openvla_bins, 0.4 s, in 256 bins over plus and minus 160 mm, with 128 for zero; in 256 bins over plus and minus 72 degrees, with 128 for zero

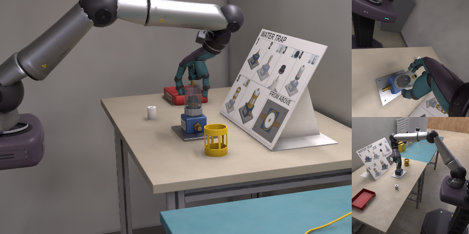R 49 -73 1667, 3 97 26, -81 -12 57, 61, tips 15 9 124, 24 85 126, 6 85 126, -10 40 66, -21 39 59. Base. Camera 494, -3 -96 -26

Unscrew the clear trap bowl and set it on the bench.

127 128 128 129 155 135 162 128 128 128 128 128 128 128 128 128 128 128 128 128 128 128 128 128 128
